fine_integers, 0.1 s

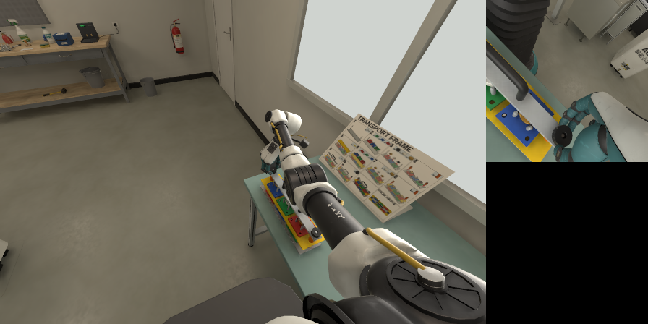R 537 -369 950, 4 -20 -98, -18 96 -21, 26, tips 15 26 124, 24 67 125, 7 66 125, -10 40 65, -21 39 59. Base. Head -22 45. Camera 68 -35 1558, 65 -26 -71, -37 -93 0
53739,-36913,94976,-2944,30929,-3230,2576,1471,2564,12432,2368,6674,12526,651,6606,12488,-1019,4047,6519,-2145,3867,5860,0,0,0,-3827,7859

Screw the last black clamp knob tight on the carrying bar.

53833,-36922,94949,-1330,31161,-3234,888,1771,5064,11632,2268,5574,12226,546,5672,12167,-1019,4044,6270,-2045,3967,5560,-19,-2,-2,-3825,7860
